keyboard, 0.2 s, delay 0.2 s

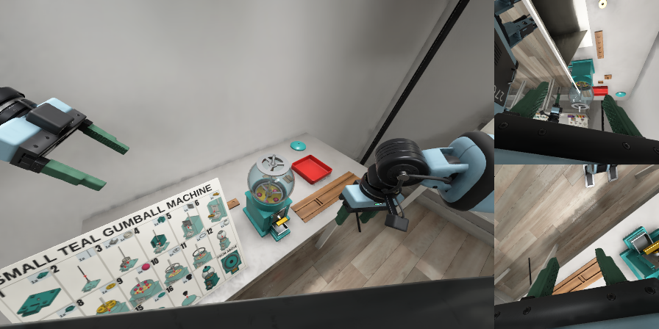R 287 414 235, 0 100 0, -100 0 -8, 60. L -265 212 236, 60 80 8, -10 -3 99, 88. Base. Camera 575, 0 67 74, 100 0 0

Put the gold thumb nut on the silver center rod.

L> a2 f5 w10 e6 j4 x12
